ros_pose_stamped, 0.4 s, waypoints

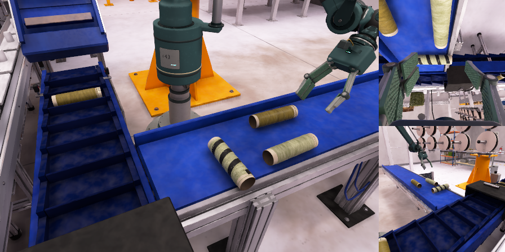R 517 741 241, 50 -40 -76, 68 73 7, 107. Camera 1336 577 684, -73 -27 -62, -36 93 1
pose: {position: {x: 0.5171, y: 0.7413, z: 0.2405}, orientation: {x: 0.355, y: 0.869, z: -0.097, w: 0.330}}
gripper: {position: 0.1066}

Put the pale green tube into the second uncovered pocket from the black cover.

pose: {position: {x: 0.5171, y: 0.7412, z: 0.1423}, orientation: {x: 0.356, y: 0.869, z: -0.097, w: 0.329}}
